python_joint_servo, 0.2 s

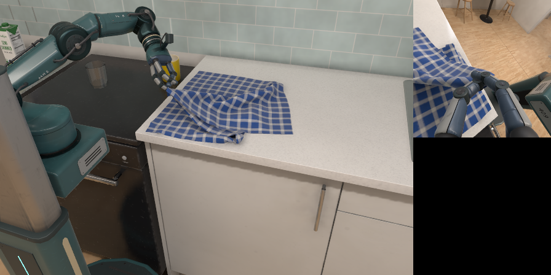R joints -90 119 60 39 -53 95 172, 331 -215 217, -54 -61 -58, -84 45 31, 0, tips 0 8 118, 10 -11 118, -10 13 124. Torso joints 694. Camera -503 -665 699, 75 31 -58, 36 -93 -4
arm.servo_j([-1.565, 2.075, 1.046, 0.683, -0.926, 1.652, 3.005])
arm.gripper.move(0.000)
arm.move_thumb(0.000, 0.008, 0.118)
arm.move_index(0.010, -0.011, 0.118)
arm.move_middle(-0.010, 0.013, 0.124)
torso.move(0.694)

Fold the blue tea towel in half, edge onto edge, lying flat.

arm.servo_j([-1.677, 2.154, 1.175, 0.502, -0.913, 1.732, 3.010])
arm.move_thumb(0.000, 0.013, 0.114)
arm.move_index(0.010, -0.012, 0.118)
arm.move_middle(-0.010, -0.001, 0.118)
torso.move(0.696)
